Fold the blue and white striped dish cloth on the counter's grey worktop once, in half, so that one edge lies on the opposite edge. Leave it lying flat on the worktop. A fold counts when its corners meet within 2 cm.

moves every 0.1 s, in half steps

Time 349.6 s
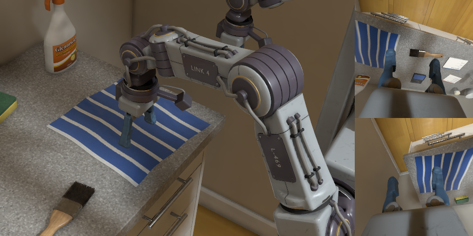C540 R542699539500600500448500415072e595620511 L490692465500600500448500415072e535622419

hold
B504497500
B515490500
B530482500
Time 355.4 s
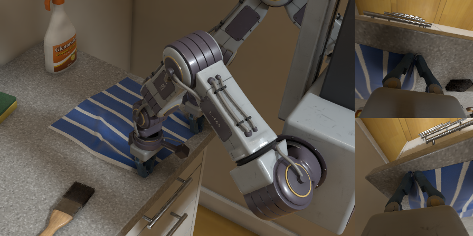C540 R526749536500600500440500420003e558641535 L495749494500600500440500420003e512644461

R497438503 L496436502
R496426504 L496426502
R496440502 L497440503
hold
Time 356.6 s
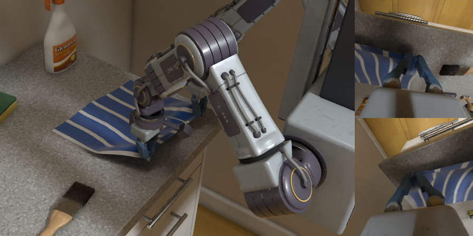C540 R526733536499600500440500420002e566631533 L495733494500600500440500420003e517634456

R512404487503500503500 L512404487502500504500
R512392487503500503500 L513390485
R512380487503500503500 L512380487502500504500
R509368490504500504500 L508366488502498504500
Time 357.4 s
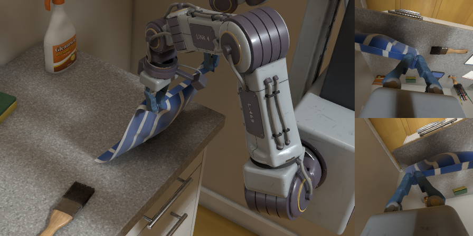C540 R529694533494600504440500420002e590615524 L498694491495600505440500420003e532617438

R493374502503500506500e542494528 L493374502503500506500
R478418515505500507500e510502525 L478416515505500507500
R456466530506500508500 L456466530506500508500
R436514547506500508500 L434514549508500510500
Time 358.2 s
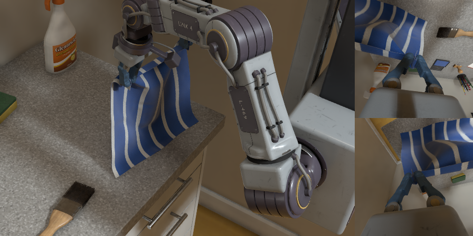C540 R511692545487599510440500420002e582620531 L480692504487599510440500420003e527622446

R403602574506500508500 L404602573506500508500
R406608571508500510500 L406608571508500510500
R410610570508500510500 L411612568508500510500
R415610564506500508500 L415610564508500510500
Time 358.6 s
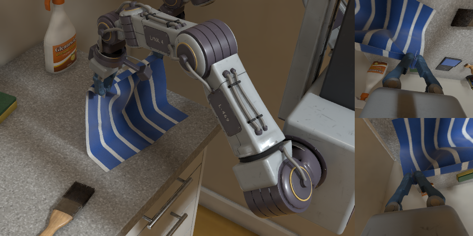C540 R497707556484598512440500420002e566631535 L466707515484598512440500420003e517636458

R424606558506500508500 L424606558506500508500
R433602550506500508500 L433602550506500508500
R448596539 L448596539
R484580512500500500500 L485582513500500500500
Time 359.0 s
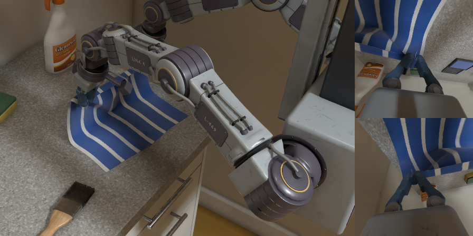C540 R487723563481597514440500420002e555646538 L456723522481597514440500420003e510655466

R523564483495500493500 L523566483495500493500
R559550456489500488500 L559550456489500488500
R582544439486500482500 L580544438486500482500
R589544435483500480500 L589542435483500480500
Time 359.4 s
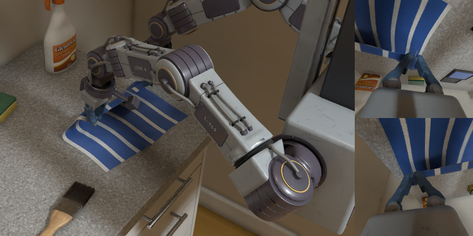C540 R495731557487599510440500420002e556647539 L464731516487599510440500420003e510654465

R587546433485500478500 L589546435485500478500
R579548439485500478500 L581548441483500480500
R570546447485500481500 L570546447485500481500
R549534464 L548532462
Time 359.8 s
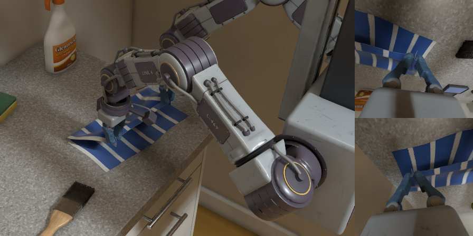C540 R507738548498600502440500420002e558645541 L476738507497600502440500420003e510649463

L529518477
L512508489497500494500
hold
R501500499
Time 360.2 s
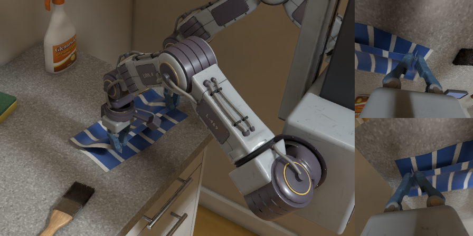C540 R510740547499600500440500420002e558645542 L479740505500600500440500420003e510648463

hold
hold
R504512493499504499500 L497512497500506500500
R508524485500510500500 L493524496500510500500
R509534481 L496534496500510500500
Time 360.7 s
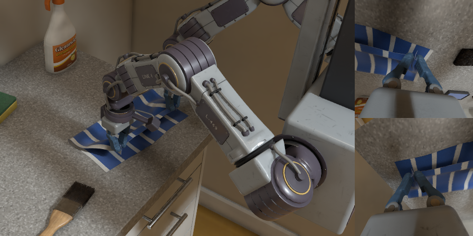C540 R510741546500600500439500421002e558645542 L478741505500600500438500421003e510649463

R508536480500508500500 L501536499
R502536483 L508534500
R501532484 L513532504
R498530485 L513530504
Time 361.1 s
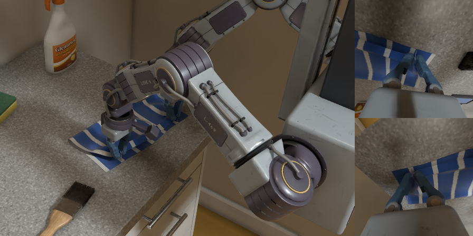C540 R511746543500600500436500423002e556648542 L479746505500600500436500423003e509653464

R496526486 L512526505
L507518504
hold
R499504499
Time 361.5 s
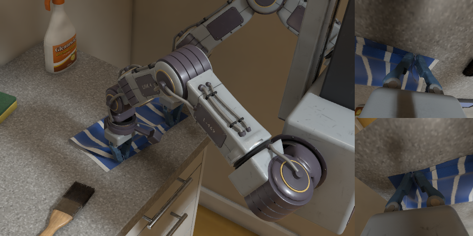C540 R510750541500600500436500423002e554651541 L480750505500600500436500423003e509655465

L501502501
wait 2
R506502505500500500512 L497502494500502500511
R512502511500500500523 L492502488500502500522
R516502518 L486502482
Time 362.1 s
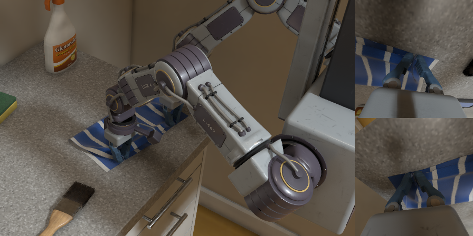C540 R511750542500600500436500423005e555651542 L480750505500600500436500423005e509654465

R519504520501500499530 L483502480500500500530
R519504520 L483504477
R519506520501500499522 L483506477500498500521
R516506518 L485506478
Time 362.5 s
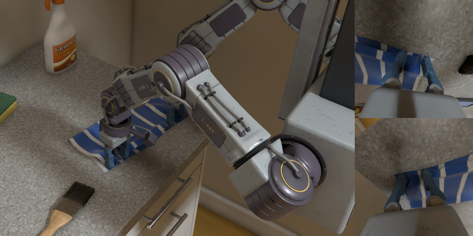C540 R513749545500600500436500423031e556649543 L478749503500600500436500423032e508654464

R513506512 L488506481
R510506509 L491506483
R510502509 L495502490500500500504
R510478509 L495480490
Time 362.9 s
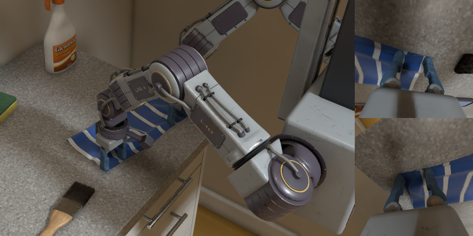C540 R514749547499600500436499423041e557649545 L476749500500600500436500423043e507653463

R513450509501500499511 L495450487500500500509
R519416509 L493416481
R527396511500500500522 L494394471500500500514
R540390509 L499390459
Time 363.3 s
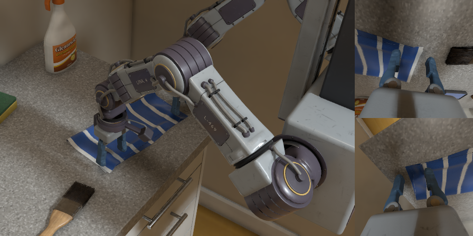C540 R516741548499600500436500423042e562641544 L475741498500600501436500423053e508646459

R551392506499500499527 L503392449499500499516
R558396504e582428502 L507396442
R560406503 L507404442
R545432501 L506430454
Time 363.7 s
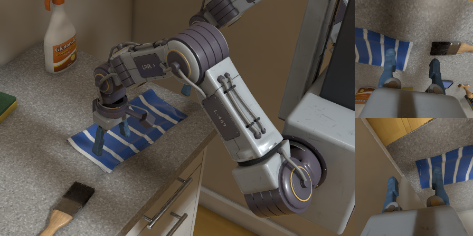C540 R525723549499600500436499423072e574630545 L475723490500600501436500423072e513633451

R527460500
hold
hold
hold
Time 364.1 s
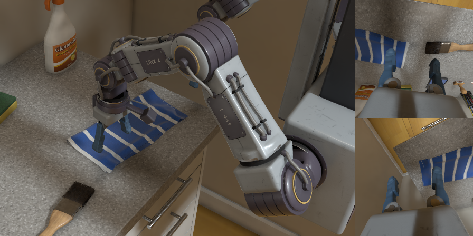C540 R528718549500600500436500423072e579626544 L476718486500600500436500423072e515630448

hold
hold
hold
hold
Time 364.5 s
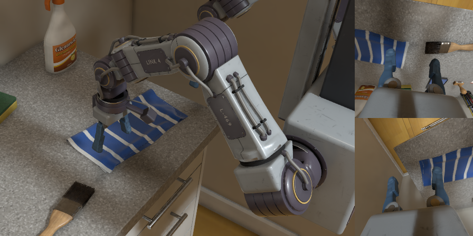C540 R528718549500600500436500423072e579626544 L476718486500600500436500423072e515630448

hold
hold
hold
hold
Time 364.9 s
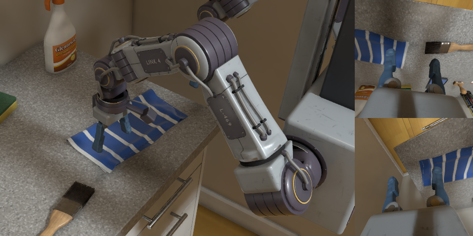C540 R528718549500600500436500423072e579626544 L476718486500600500436500423072e515630448

done
